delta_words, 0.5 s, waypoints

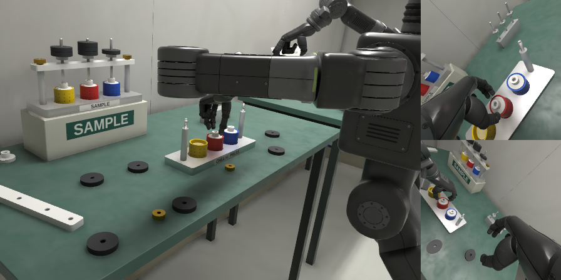R 279 140 1192, 0 100 1, -95 0 32, 48, tips 15 15 125, 24 78 126, 7 79 125, -10 40 66, -22 40 59. L 47 332 1014, -1 100 -3, 53 -2 -85, 40, tips 15 -19 125, 24 -75 125, 7 -75 125, -10 -41 65, -21 -38 59. Base. Camera 1272, 3 35 94, 100 -9 0

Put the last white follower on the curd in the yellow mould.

R right 0 open 1t500500500i500500500r500500499l500500499 L left 4 up 82 near 7 tipaway 1 ccw 5 open 3t500502500i500498500m500498500r500501500l500499501 B500500500
